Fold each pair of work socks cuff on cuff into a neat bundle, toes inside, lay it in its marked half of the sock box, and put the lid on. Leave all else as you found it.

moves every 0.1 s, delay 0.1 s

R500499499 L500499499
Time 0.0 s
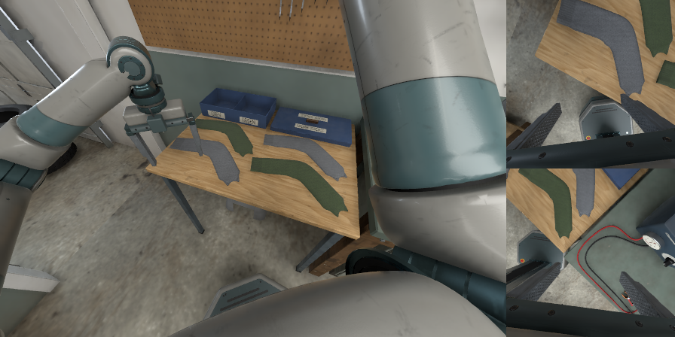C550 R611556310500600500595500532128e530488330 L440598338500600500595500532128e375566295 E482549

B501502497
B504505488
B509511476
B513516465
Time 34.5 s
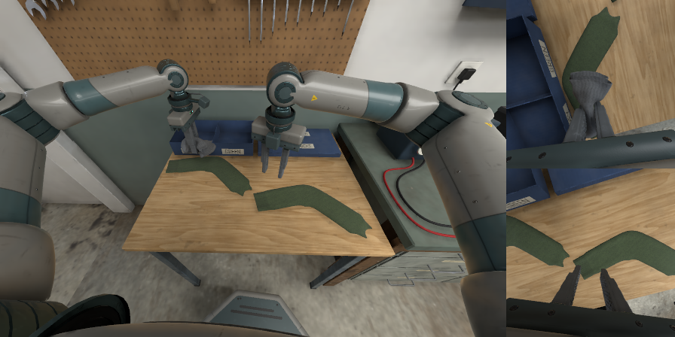C547 R514603337500600500591500458042e597548323 L441610378500600499486499401015e378548323 E506546

L482499562501494501500
L484501561501494501500e538499523
L486502558502494501500
L487501554502494501500
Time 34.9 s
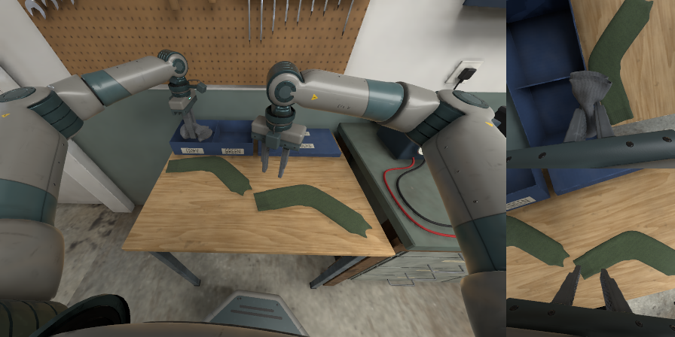C547 R514603337500600500591500458042e597548323 L434610403501600498494498400015e390548330 E506546

L488501546502495501500
L491500537502496501500
L495500522
hold
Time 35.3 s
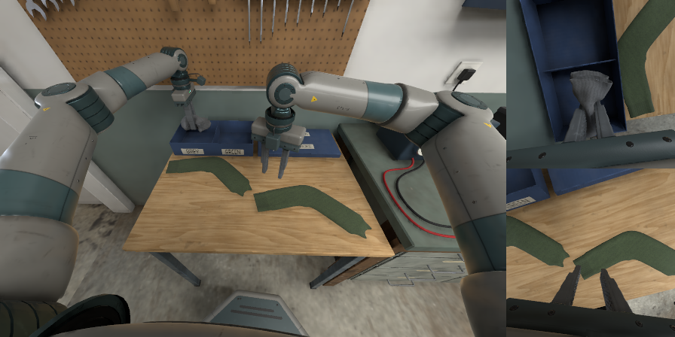C547 R514604337500600500591500458042e597548323 L430611416501600499498499400015e402549336 E506546

hold
L501499498500499501500
hold
hold
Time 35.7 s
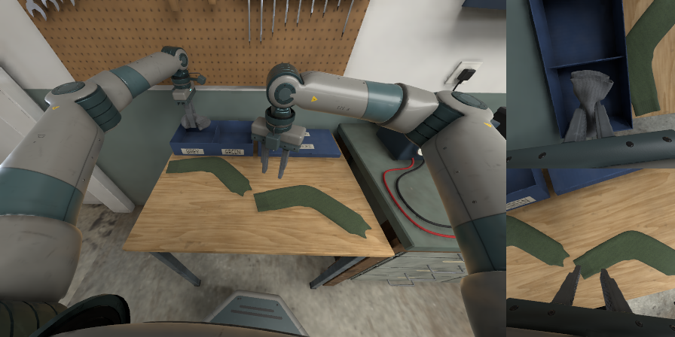C547 R514603337500600500591500458042e597548323 L430611417500600500499500400015e403549336 E506546

L500514500
L499530500500499500500
L499545499
L500550498
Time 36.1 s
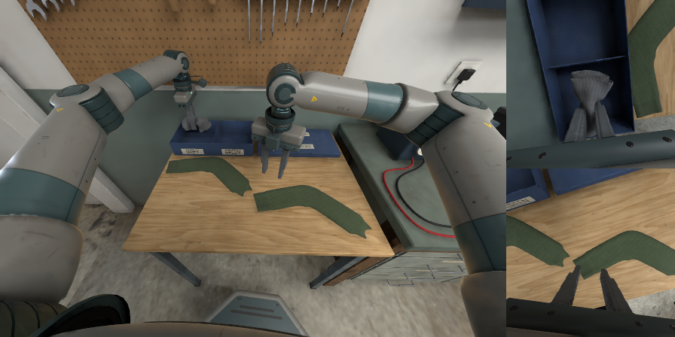C547 R514603337500600500591500458042e597548323 L429620418500600499499499400015e403554337 E506546

L500546497
L501537497501500500540
L501522498501500500540
L501511499500499500540
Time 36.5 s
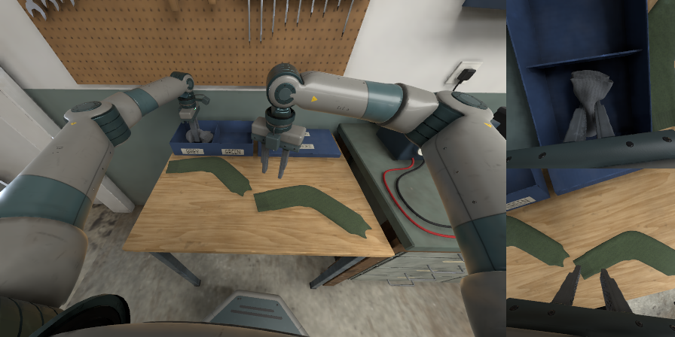C547 R514603337500600500591500458042e597548323 L429634417500600500499500400034e403562336 E506546

L501502500500499500540
L501500499500500500540
L501499499500500500523
hold
